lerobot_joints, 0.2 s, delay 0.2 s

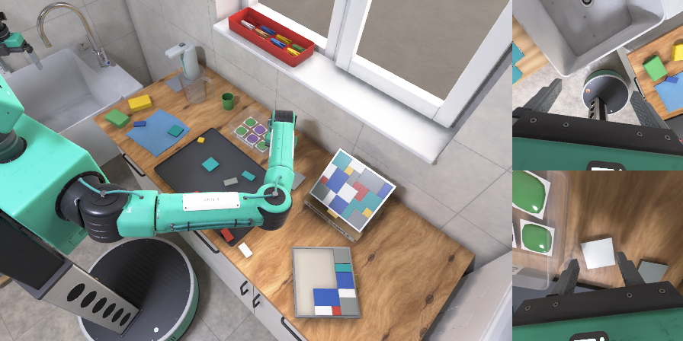R joints 74 52 -83 78 -98 82 14, 659 -410 36, -1 0 -100, 21 -98 0, 61. L joints 106 98 -80 123 -77 113 -116, 349 507 303, 0 0 -100, 59 -80 0, 110. Torso joints 692. Base. Camera -38 -731 1065, 48 29 -83, 52 -85 0
{"right_j1.pos": 73.6, "right_j2.pos": 52.3, "right_j3.pos": -83.1, "right_j4.pos": 78.5, "right_j5.pos": -98.4, "right_j6.pos": 82.2, "right_j7.pos": 13.8, "right_grip.pos": 55, "left_j1.pos": 105.9, "left_j2.pos": 97.8, "left_j3.pos": -79.9, "left_j4.pos": 123.4, "left_j5.pos": -76.9, "left_j6.pos": 112.6, "left_j7.pos": -115.6, "left_grip.pos": 100, "t1.pos": 692.5, "forward.pos": 0.0, "left.pos": 0.0, "turn_left.pos": 0.0}

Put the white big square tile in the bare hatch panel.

{"right_j1.pos": 73.1, "right_j2.pos": 52.4, "right_j3.pos": -83.1, "right_j4.pos": 78.3, "right_j5.pos": -98.6, "right_j6.pos": 81.4, "right_j7.pos": 13.4, "right_grip.pos": 55, "left_j1.pos": 105.9, "left_j2.pos": 97.8, "left_j3.pos": -79.9, "left_j4.pos": 123.4, "left_j5.pos": -76.9, "left_j6.pos": 112.6, "left_j7.pos": -115.6, "left_grip.pos": 100, "t1.pos": 692.4, "forward.pos": 0.0, "left.pos": 0.1, "turn_left.pos": 0.0}
